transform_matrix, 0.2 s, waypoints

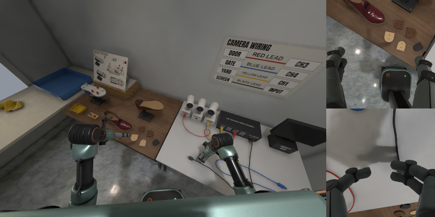R 355 -277 60, 7 9 -99, -74 68 1, 32, tips 0 -25 130, 12 24 131, -12 24 131. L 421 249 235, 42 0 -91, 0 -100 0, 126, tips 0 75 145, 12 -74 147, -12 -74 147. Base. Camera 130 -5 786, 65 -4 -76, -6 -100 0
right matrix: -0.673 -0.736 0.074 0.355 -0.730 0.677 0.089 -0.277 -0.115 0.006 -0.993 0.060; gripper: 0.032; thumb: 0.000 -0.025 0.130; index: 0.012 0.024 0.131; middle: -0.012 0.024 0.131
left matrix: 0.907 0.000 0.421 0.421 0.000 -1.000 0.000 0.249 0.421 0.000 -0.907 0.235; gripper: 0.126; thumb: 0.000 0.075 0.145; index: 0.012 -0.074 0.147; middle: -0.012 -0.074 0.147
base: 0.000 0.000 0.000

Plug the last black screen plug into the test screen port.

right matrix: -0.544 -0.837 0.057 0.348 -0.832 0.547 0.099 -0.226 -0.114 0.006 -0.993 0.052; index: 0.012 0.024 0.130; middle: -0.012 0.025 0.131
left matrix: 0.907 -0.001 0.422 0.421 0.000 -1.000 -0.002 0.249 0.422 0.002 -0.907 0.235
